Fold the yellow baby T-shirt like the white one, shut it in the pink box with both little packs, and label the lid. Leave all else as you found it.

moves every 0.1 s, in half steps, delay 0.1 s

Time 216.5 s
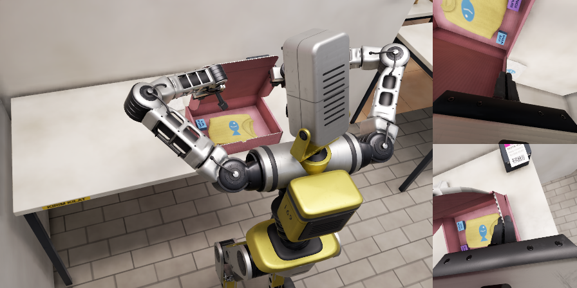C550 R577737529485587547597503525002e653669489 L506737504482587546409503458002e468673427

R490500531 L490500531 B484500500
R490500531 L490502531 B484500500
R492500530 L491502528 B485500500
R491500528 L490502526 B486500500
R492500527 L491500526 B487500500
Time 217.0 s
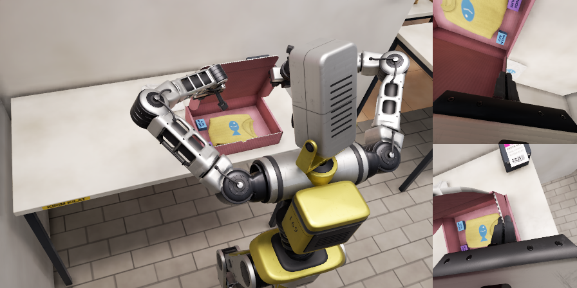C550 R578737529485587547597503525002e652672482 L506737504482587546409503458002e472675423

R492500523 L492502523 B488500500
R494500522 L493502520 B489500500
R495500519 L495502519 B490500500
R495500516 L495500516 B492500500
R496500514 L495500512 B493500500
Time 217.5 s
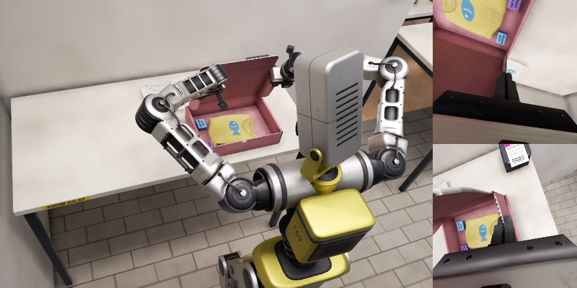C550 R578737529485587547597503525002e651673477 L506737504482587546409503458002e476676420

R497500511 L496500509 B495500500
R497500506 L498502505 B497500500
L499500503
hold
hold
R500500500500500500500
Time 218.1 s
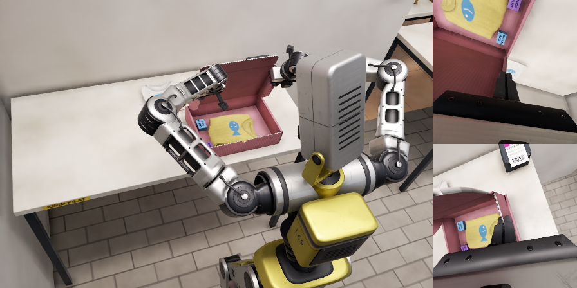C550 R577737529485587547597503524002e650674476 L506737504482587546409503458002e477676419

hold
Re502504499 L500500500e501504497
Re501508497 Le501508497
R500498500e502512496 Le501512497
Re502516496 L500498500e501516497
Re502518495 Le502518496
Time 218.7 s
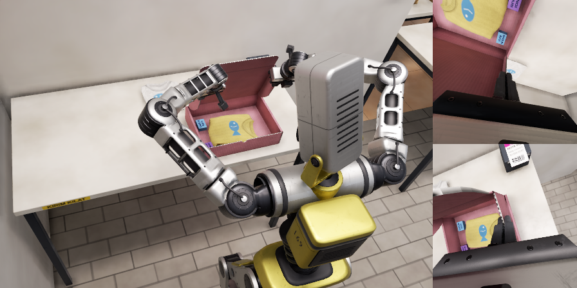C550 R577737529485587547597503524002e650675475 L506737504482587546410503458002e477678419

Re502520495 Le502520495
Re502522495 Le503522494
Re501524493 Le504524495
Re501526493 Le504526495
Re501526493 Le504526495
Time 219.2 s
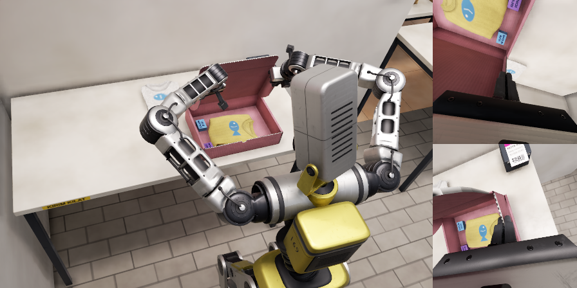C550 R577737529485587547597503525002e651681474 L506737503482587545410503458002e478683417

Re501526493 Le504526495
Re499526494 Le504526495
Re498526492 Le505526497
Re498528492 Le507528496
Re498530492 Le507530496
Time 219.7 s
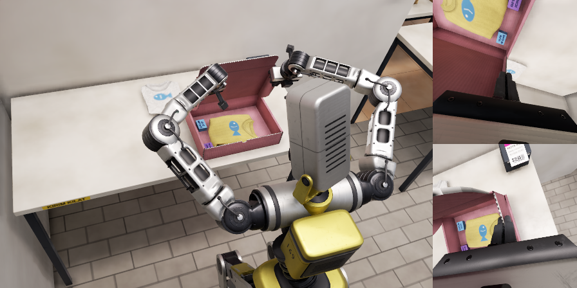C550 R577737529485587547597503525002e650688472 L506737503482587545410503458002e479690416

Re496530493 Le507530496
Re496528493 Le508528498
Re496528493 Le508526498
Re496524493 Le506524499
R500502500e497520495 L498502501e506520499
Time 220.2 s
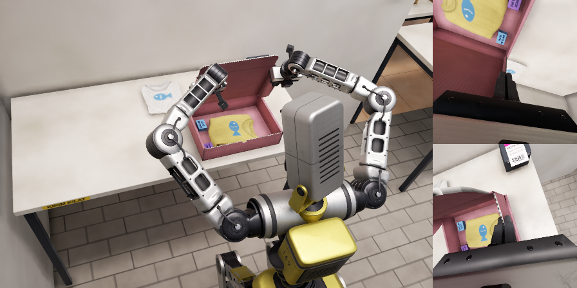C550 R577737529485587547597503525002e649696470 L506737503482587545410503458002e482698416

Re498516497 Le503516498
Re498512497 Le503512498
R499502503
hold
hold
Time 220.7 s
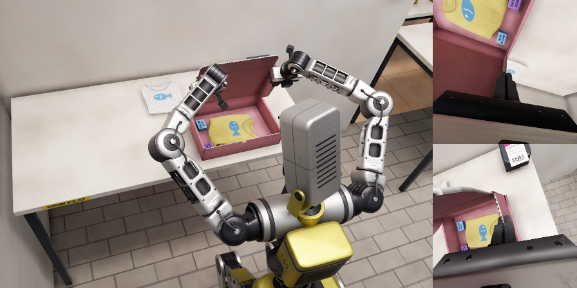C550 R577737529485587547597503525002e648700469 L506737503482587545409503458002e483702415

hold
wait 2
R502506496505500502500 L502506496505500502500
R503512489511500503500 L504512491511500503500
R506516483515502506500 L506516483515500506500
R508520477517502506500 L507518480517500506500
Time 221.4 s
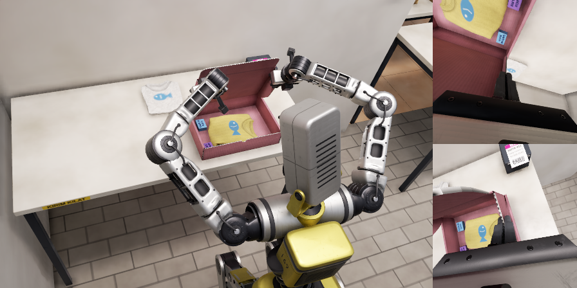C550 R578739528484584552597503525002e651700469 L507739502480584550409504458002e481702414

R510520476518500508500 L508522477517500506500
R510522476517500506500 L507524475517500506500
R509524479517500506500 L508526477517498506500
R507524480518500508500 L507526480520498507500
R508524482518500508500 L507526480517500506500
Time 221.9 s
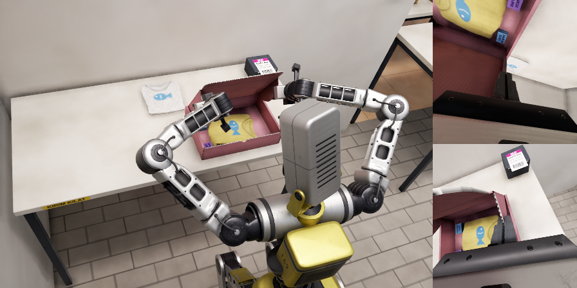C550 R580745522479572566597505526002e660700466 L509745496475573564409506459002e476704407

R507526480517500506500 L505528481517500506500
R508526482517500506500 L505530481517500506500
R506528483518500508500 L506530483517498506500
R506530485518500508500 L506530483520498507500
R506530485518500508500 L506532483517500506500
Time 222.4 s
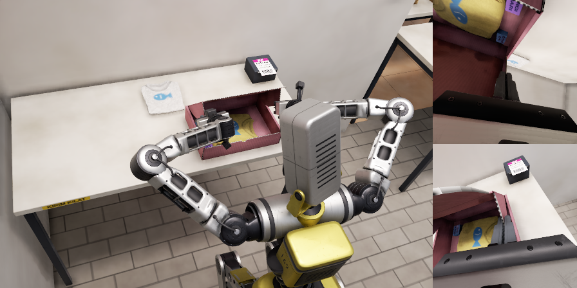C550 R582752517474558577596507527002e665703466 L510752491471558576409507460002e472707404

R506530485517502506500e499516507 L506530485517500506500
R504530486517502506500e494516510 L507530487519500505500e499518510
R502532487520500507500e493524516 L506532490520500507500
R504532491519500505500 L506532490518500508500
R502534492517500506500 L504532491517500506500
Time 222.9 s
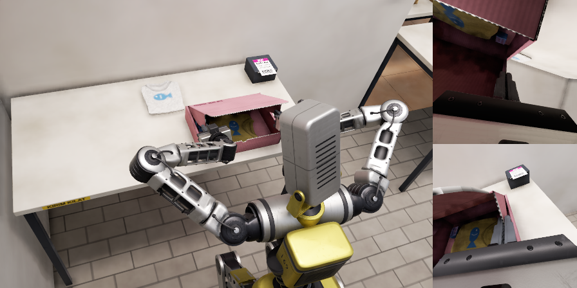C550 R583760513471541587596508528002e665709469 L512760488468542585408508461002e471713406

R502530492517500506500 L503530494517500506500
R502526495515500506500e478510515 L502526495515500506500e508510523
R501518497509500504500e475490505 L502518495509500504500e515490519
R501508497e484488500 L501508497505500502500e510488510
R502502499502500499500
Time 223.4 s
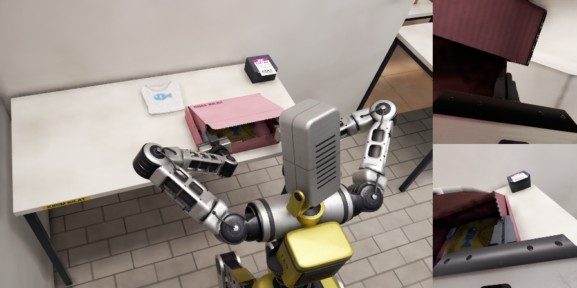C550 R584767512469528591595509529002e661713473 L512767486466528590408509462002e472716412

hold
hold
L500500500500500500520
hold
hold
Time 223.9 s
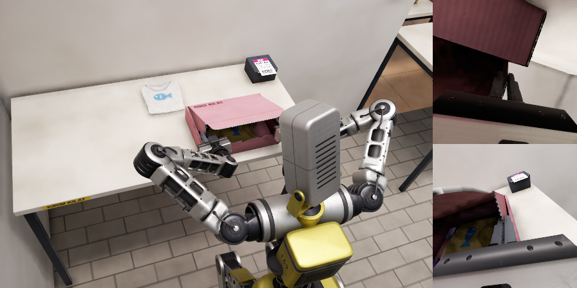C550 R584767512470528591595509529002e660712473 L512767486466528590408509462022e473716413

hold
hold
L502498495497504499500
L503494489495508498500
L505490484491512496500
L507490480489516497505e473502449
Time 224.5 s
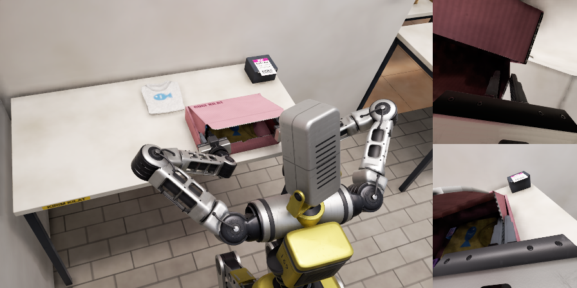C550 R584766512470528591595509529002e660712473 L513766484470531590407509466022e472715410

L509490479489518497500e468514444
L507490480488516495497e471522445
L506492485491512496500e478520457
L502494492495510498500e484516468
L495498496496512500500
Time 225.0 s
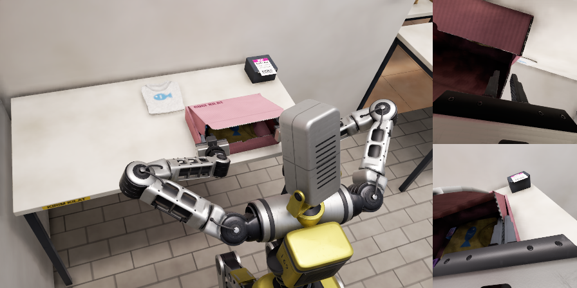C550 R584767512470528591595509529002e660712473 L515763479483540590403509478024e465719397

L485498494497516499500e474534439
L474498491500522500500e472554415
L466498489500528500500e476564396
L465498490500532500500e485566396
L463498491500532500500e498554411
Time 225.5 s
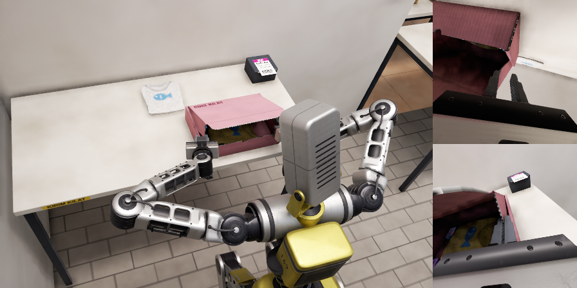C550 R584767512469528591595509529002e660712473 L509763477501542591400509497024e459729379

L463498491500532500500e504544426
L465494490500530500500
L469492490496522493500
L477490492491514484500
L484490493487508477500
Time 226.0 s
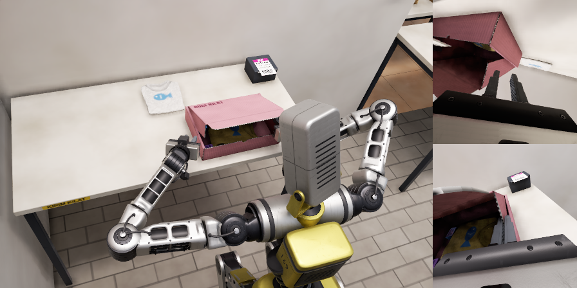C550 R584767512470528591595509529002e660712473 L499761475525543587403514521024e459741361

L486492492483506475500
L488492491481506474500
L489490493483506473500
L490492494483504475500
L490492494483504475500
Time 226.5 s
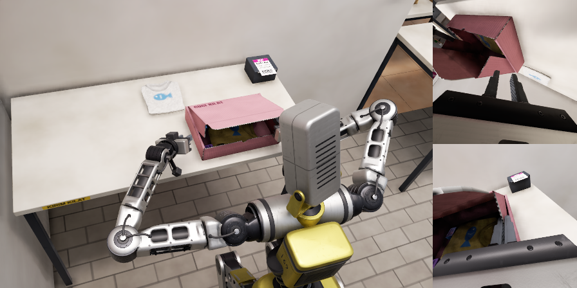C550 R584767512470528591595509529002e660712473 L496759473540548578411539522024e459741360

L495494496488502484500
hold
hold
hold
L497498499494502490500
L494494497485504478500
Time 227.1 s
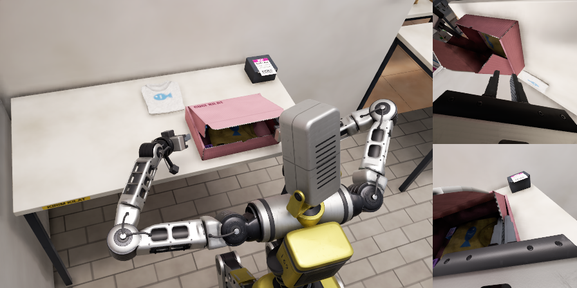C550 R584767512470528591595509529002e660712473 L495758472545549574415549520024e459740361

L493490495483504473500
L494490494483504475500
L497490495483506475500
L501490497483506475500
L501490497483504475500
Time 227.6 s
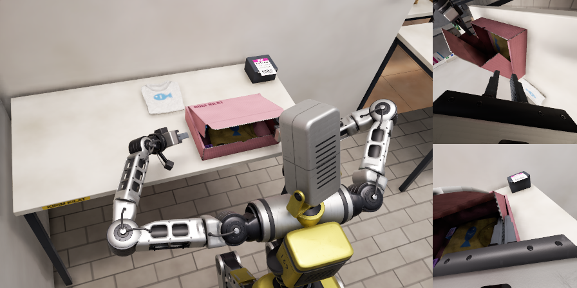C550 R584767512470528591595509529002e660712473 L493756471559547565429569515024e459738364

L502490496481504474500
L505490497481504474500
L506490499483504475500
L508490498483504475500
L511492496483504475504
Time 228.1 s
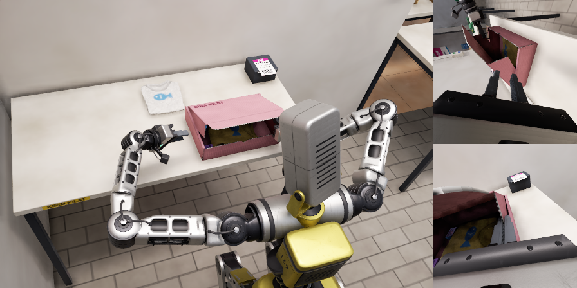C550 R584767512470528591595509529002e660712473 L494753470572542555448585504024e458736368

L514492497483504475500
L515490498483504475497
L518492499483504475500
L519492501483504473500
L519492501483504473500
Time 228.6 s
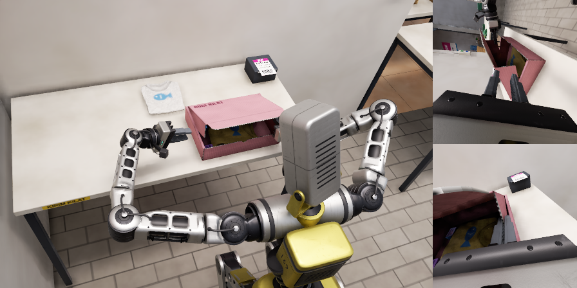C550 R584767512470528591595509529002e660712473 L498750470583531546469595491025e458735372

L519492501483504475500
L522492502483504475500
L523490501483504475500
L523490501483506475500
L524490502483506475500
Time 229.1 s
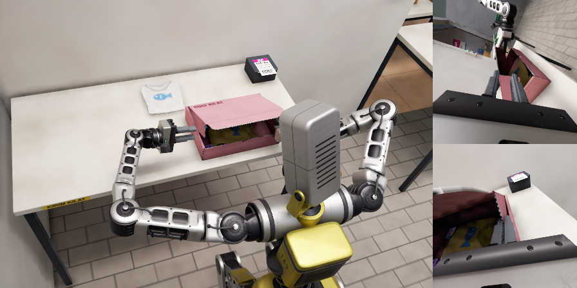C550 R584767512470528591595509529002e660712473 L504748470590517539492597477025e458734376

L524492502483504473500
L526492501483504475500
L519494501486502480500
L513494502490502487500
L507498501
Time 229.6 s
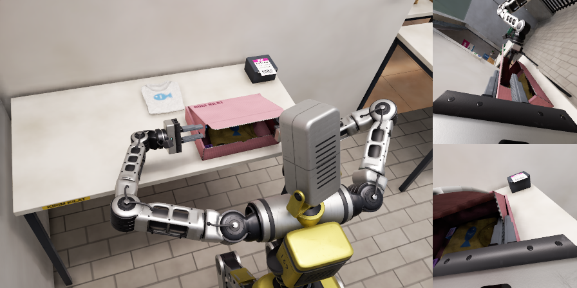C550 R584767512470528591595508529002e660712473 L510746470594502534512592462025e458735380

L503500501499500498500
hold
hold
L512494505497500499503
L524488510496500498495
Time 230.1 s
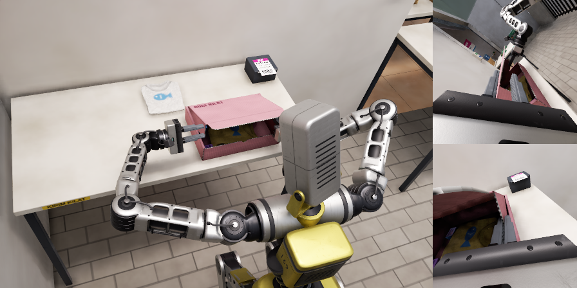C550 R584767512470528591595509529002e660712473 L511745470594500534515591460025e458735380

L532490512e503486517
L534496511498500501489
L530500508
L524502505500500500497
L514502504
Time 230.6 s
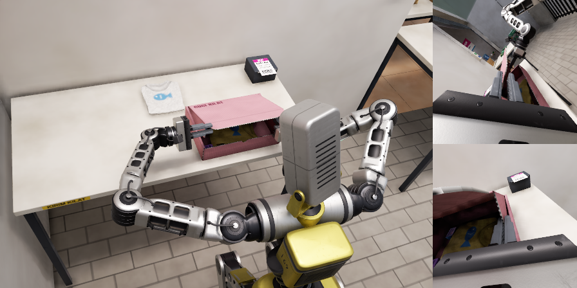C550 R584767512470528591595508529002e660712473 L519744473594500533515590458012e459733384

hold
hold
L500500500500500500492
hold
hold
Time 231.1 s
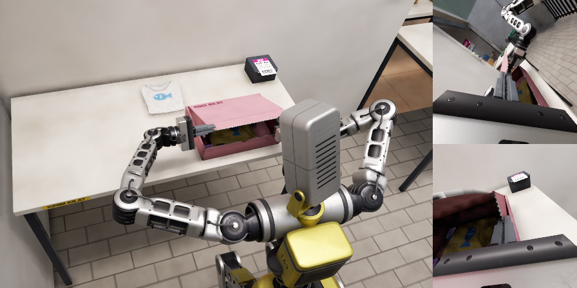C550 R584767512470528591595509529002e660712473 L520744473594500533515590458002e459733384

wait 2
R500500500498500501520
hold
R500500500500500500500
hold
R501500497497498499500
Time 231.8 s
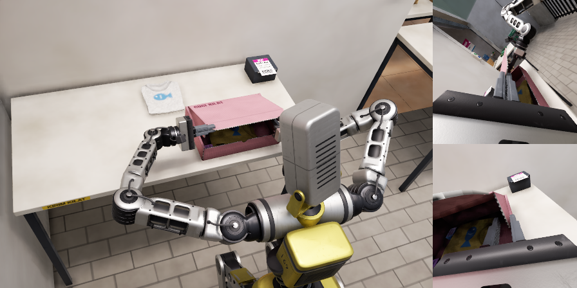C550 R584767512469528591595509529022e661713473 L520744473594500533515590458002e459733384

R503496494495494498500e518504492
R505492488494490497500e540508489
R505490481491486496500e551514485
R506490478489484497505e555516480
R509488479488484495500e558518476
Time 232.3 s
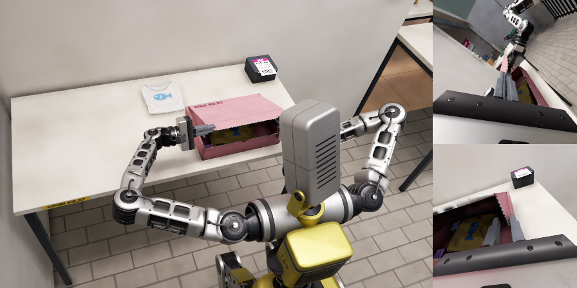C550 R585765508463534586593509536023e668714470 L520744473594500533515590458002e459733384

R508490482491486496497e550516479
R504492486494488497500e535514485
R505496493495488498500e535520485
R514498501497486499500e546530476
R527498512500482500500e568546462
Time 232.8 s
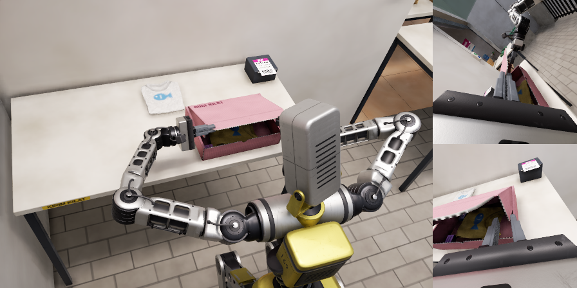C550 R587763505454541578588509547024e680718465 L520744473594500533515590458002e459733384

R538498518500476500500e577550445
R546498520500472500500e579550432
R548496519500470500500e571546430
R545486518499472498503e549530440
R538470515498480497500e528508456
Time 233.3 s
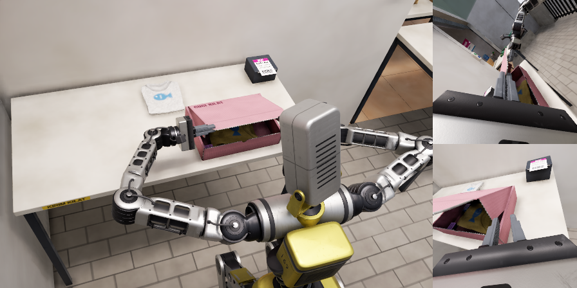C550 R598762510437542565574509566024e699731451 L520744473594500533515590458002e459733384

R526452513493490492492e510492481
R511438512490500487500
R498432508488506484489
R488432507485508481500
R474440503485510481496
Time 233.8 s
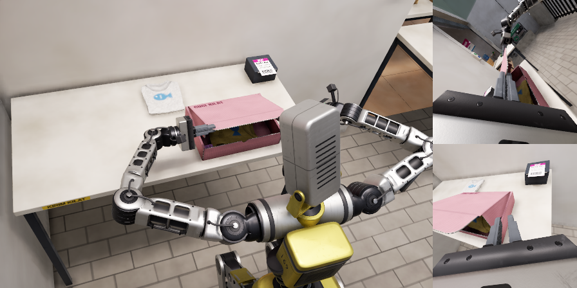C550 R602747513439553559573507568014e700727447 L521744473594500533515590458002e459733384

R456452500485510481500
R439466498485510481500e423416539
R430480498486508483500e414422535
R428492495489508485497
R427500493490506487500
